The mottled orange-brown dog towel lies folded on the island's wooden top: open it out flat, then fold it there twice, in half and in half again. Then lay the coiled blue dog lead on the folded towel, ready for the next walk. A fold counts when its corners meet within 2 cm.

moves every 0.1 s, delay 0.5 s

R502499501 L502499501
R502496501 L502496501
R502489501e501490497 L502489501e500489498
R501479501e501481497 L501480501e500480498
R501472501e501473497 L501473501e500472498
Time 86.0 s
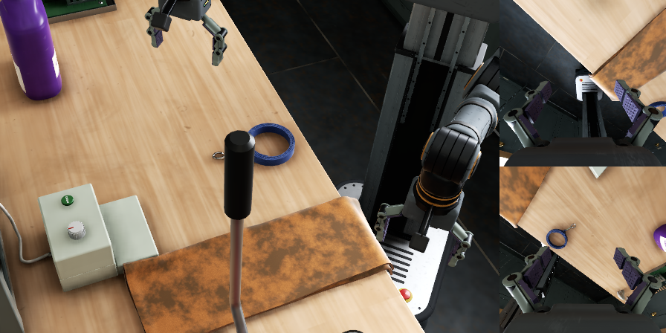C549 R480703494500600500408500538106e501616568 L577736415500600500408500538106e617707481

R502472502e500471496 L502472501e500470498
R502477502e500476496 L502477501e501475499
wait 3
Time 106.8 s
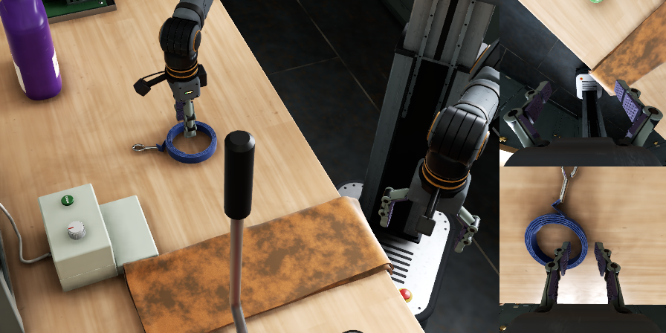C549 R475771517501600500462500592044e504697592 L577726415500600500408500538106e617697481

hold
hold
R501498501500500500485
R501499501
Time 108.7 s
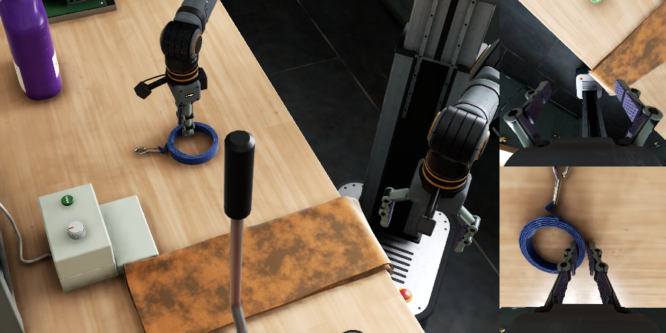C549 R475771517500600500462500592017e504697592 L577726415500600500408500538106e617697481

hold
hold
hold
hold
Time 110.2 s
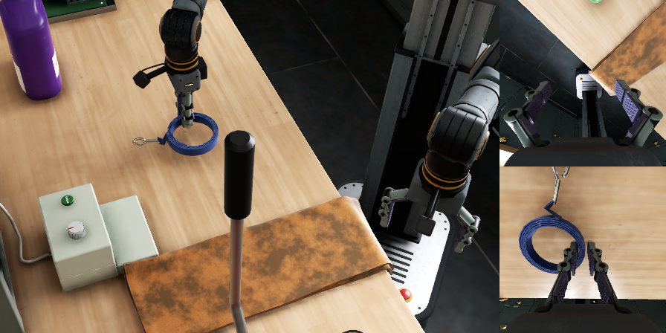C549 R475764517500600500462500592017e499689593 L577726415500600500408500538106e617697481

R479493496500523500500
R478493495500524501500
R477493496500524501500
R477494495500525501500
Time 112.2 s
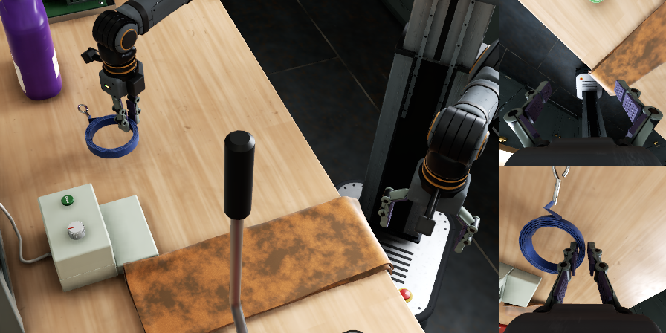C549 R444762510501600500565499576017e500699570 L577726415500600500408500538106e617697481

R492520498
R498514500
hold
hold
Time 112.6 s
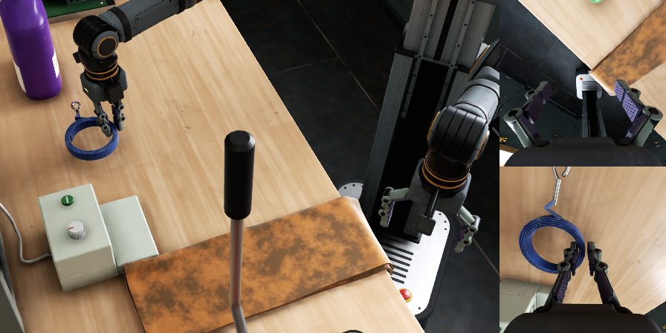C549 R435766508501600500581499558017e499697557 L577726415500600500408500538106e617697481

hold
R502499501
hold
hold
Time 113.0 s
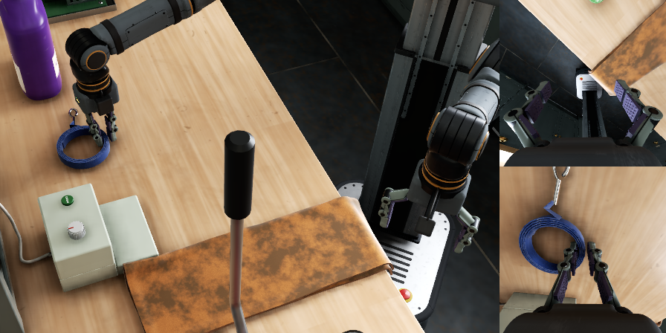C549 R433771507501600500584499554017e499696551 L577726415500600500408500538106e617697481

R502498501500500501515
R502497501500500500525
hold
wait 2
R503495501
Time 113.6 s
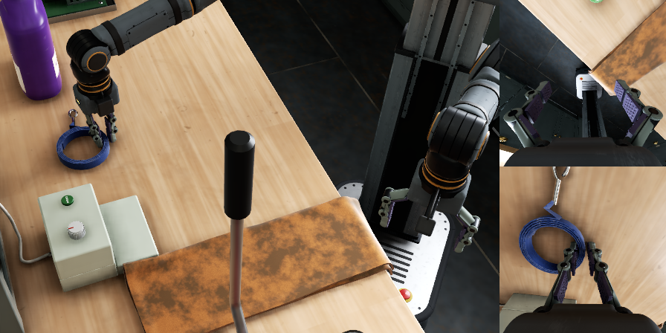C549 R433772507500600500584500554017e499696551 L577726415500600500408500538106e617697481

R503482501
R506468499500500500504
R516461494499497499500
R528462488498494497509
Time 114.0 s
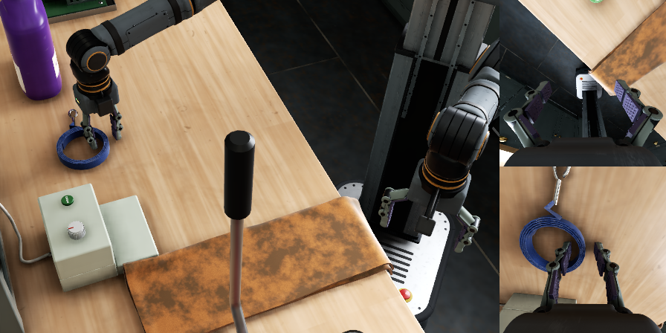C549 R433771507501600500584500554042e499696551 L577726415500600500408500538106e617697481

R544470480497490495500
R554476474496488493505
R562481469495486492500
R565484467495486491506
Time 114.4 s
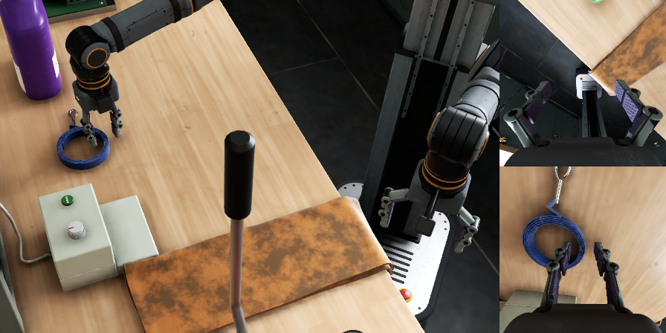C549 R434765506500600500584500554045e499696555 L577726415500600500408500538106e617697481

R566485466495485491500
R566485466495485491506
R566487466495485491500
R566489466495485491506
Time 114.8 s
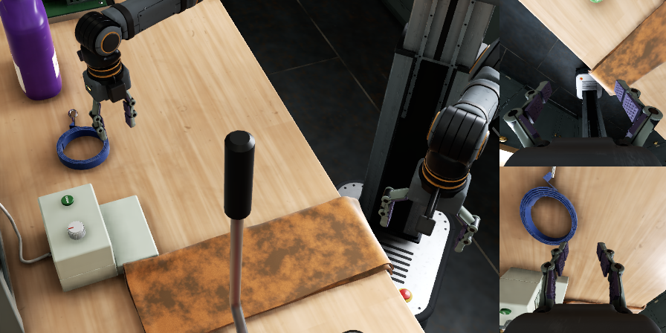C549 R448757499506600497577498563056e500699561 L577726415500600500408500538106e617697481

R567492466495486491500
R567494466494486491506
R567498465494486491500
R566501465495486491506
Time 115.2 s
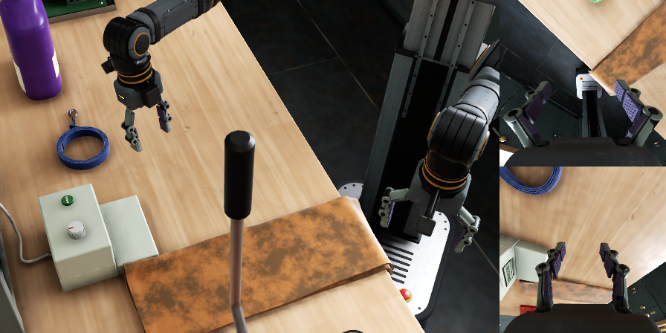C549 R467752489515599493566495575066e504704561 L577726415500600500408500538106e617697481

R566505465495487492500
R566508465495487492506
R567510465495487493500
R567512465495487493506
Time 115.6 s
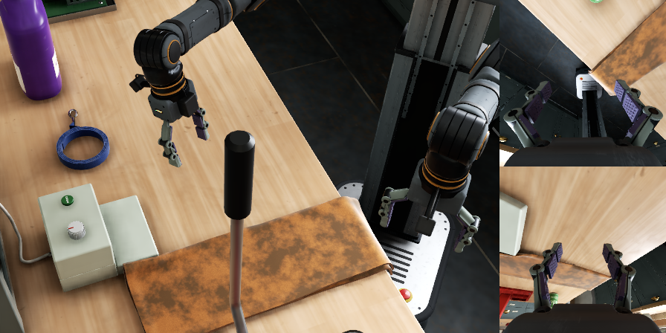C549 R487751479525597491554494584077e512710555 L577726415500600500408500538106e617697481

R567513465495487493500
R567514465495487492506
R567514465495488492500
R568514465495488492506
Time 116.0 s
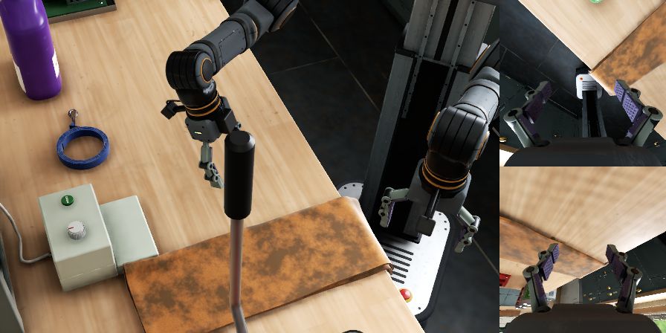C549 R507754468534594491541494591087e523715545 L577726415500600500408500538106e617697481

R568514465495488492500
R565513467495488492500
R548509476
R529505487498495497500
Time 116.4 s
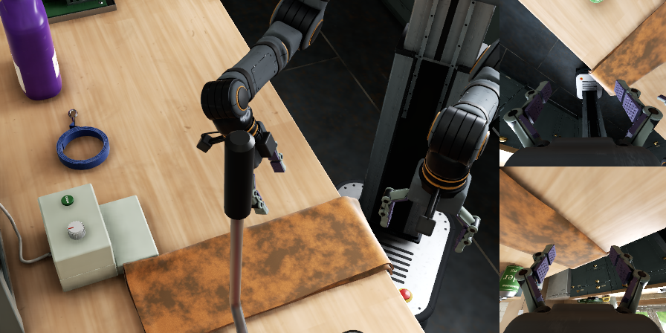C549 R525758459542591491529496596097e537718536 L577726415500600500408500538106e616697481

hold
hold
hold
hold
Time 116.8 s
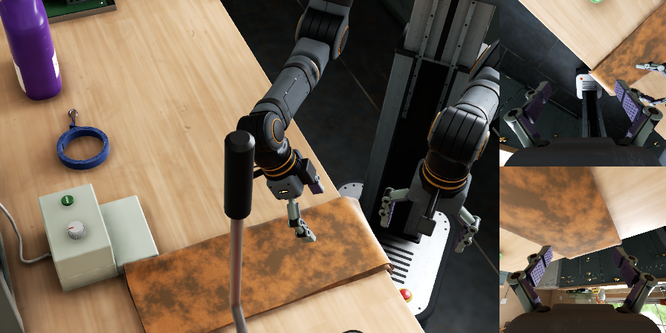C549 R545762448550586493516498599102e547716527 L577726415500600500408500538106e616697481

hold
hold
R500499501
R500500501
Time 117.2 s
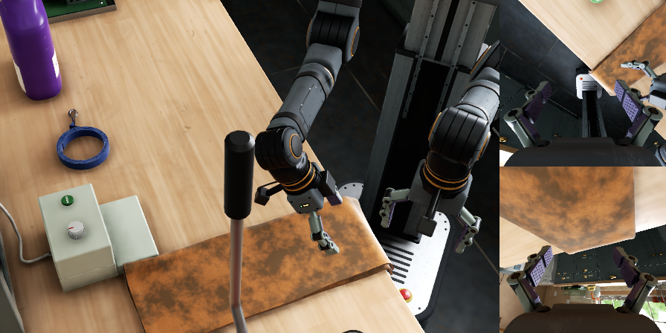C549 R550763446552585494513499599102e549715526 L577726415500600500408500538106e616697481

hold
hold
hold
R500509501499500502500
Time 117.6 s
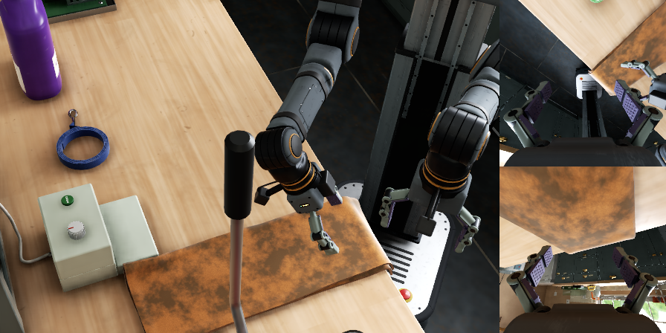C549 R550763446552585494513499599102e549715526 L577726415500600500408500538106e617697481

R500518501499500503500
R501523501
R501521501
R501519501500500501500
R501517501
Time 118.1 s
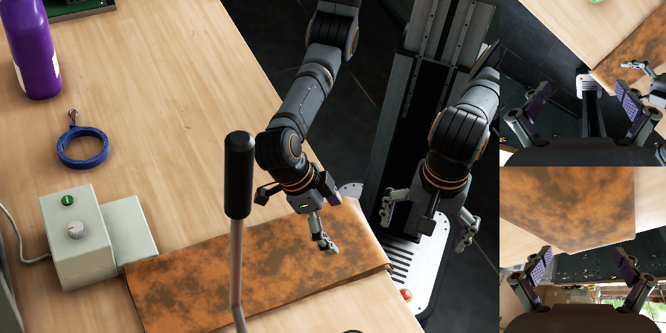C549 R550764446552585494513499599102e549715526 L577726415500600500408500538106e617697481

R501512501
hold
hold
hold
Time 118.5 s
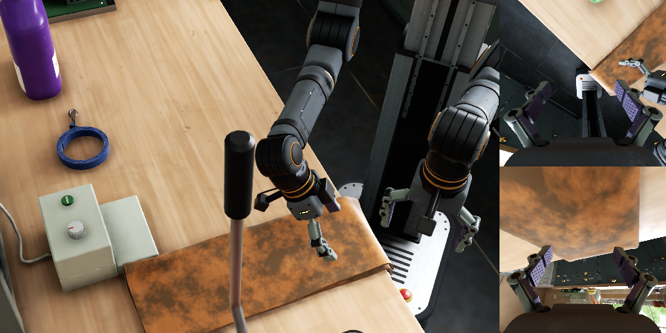C549 R549770445550586493513500599102e549715526 L577726415500600500408500538106e617697481

hold
R497501508500497502500
R494500515500494503500
R490500523501491505500
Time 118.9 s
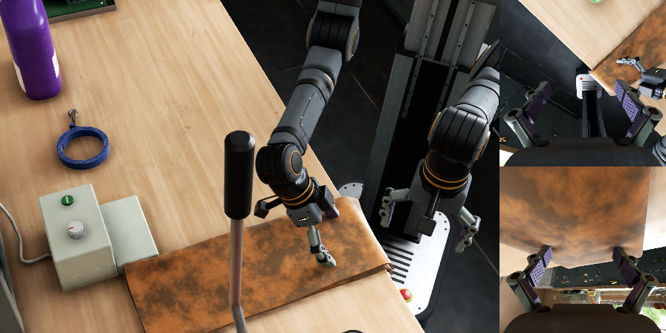C549 R550774445550586494513500599103e549715526 L577725415500600500408500538106e617697481

R488500527501489505500
R487500530501487505500
R486501532501487505500
R485501533500486505500
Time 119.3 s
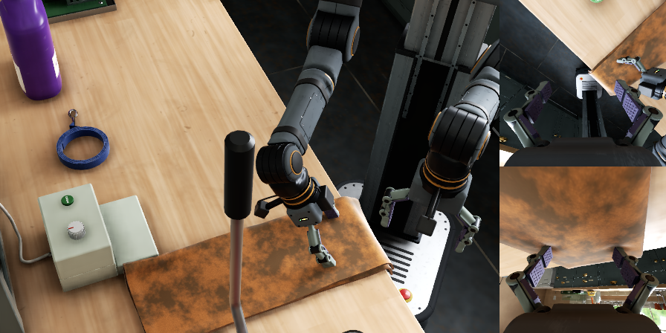C549 R549774446549587494512500599103e549716526 L577726415500600500408500538106e617697481

R484501534500485505500
R482500535500484505500
R481500536500484506500
R480501537500484505500
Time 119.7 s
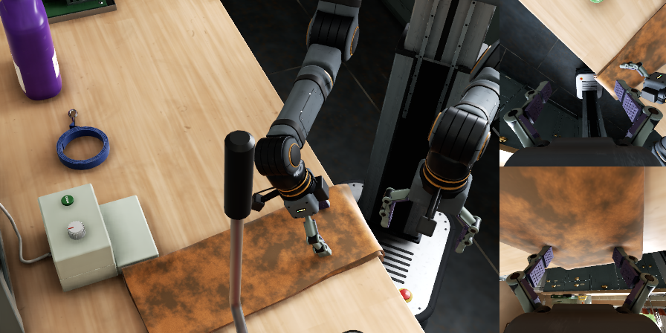C549 R546774453545589499501500600103e549718531 L577726415500600500408500538106e617697481

R479501538500483505500
R478501540500483505500
R478500540499483505500
R478500541499483505500
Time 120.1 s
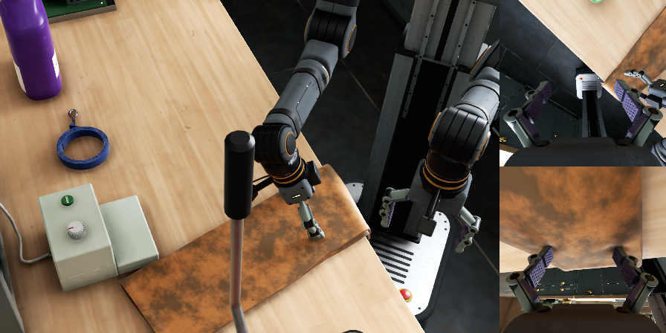C549 R540774464539592506483501599103e548721537 L577726415500600500408500538106e617697481

R478500541499483505500
R478501542499483505500
R478501543498483505500
R478501543498483505500
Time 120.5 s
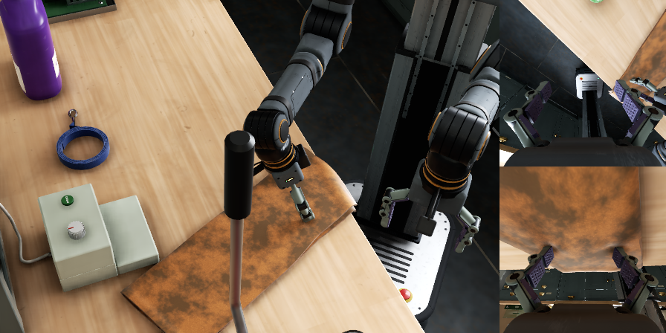C549 R533774475533594511466501594103e546723544 L577726415500600500408500538106e617697481

R478500543498484505500
R477500543498484504500
R476500542498484504500
R475500541498484504500
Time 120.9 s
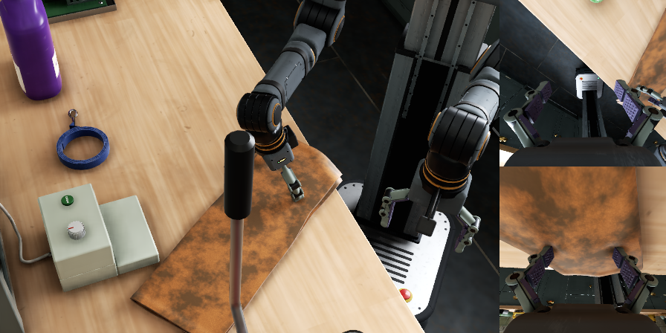C549 R526774487525596514451501587103e543725554 L577726415500600500408500538106e617697481

R474500540497485504500
R473500538497485504500
R471500536497485504500
R470500534497485503500
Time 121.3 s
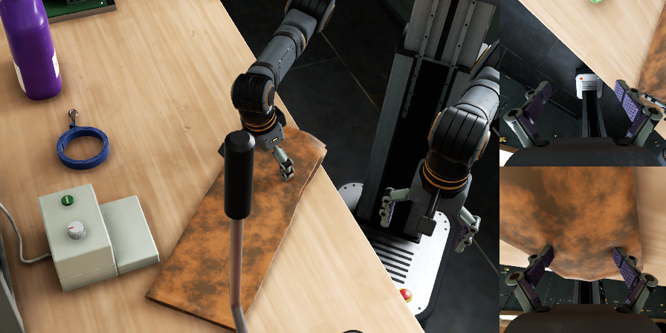C549 R518774500518597514437501577103e538725567 L577726415500600500408500538106e617697481

R469500532497485503500
R468500529496485503500
R467500526496486503500
R467500523496486503500
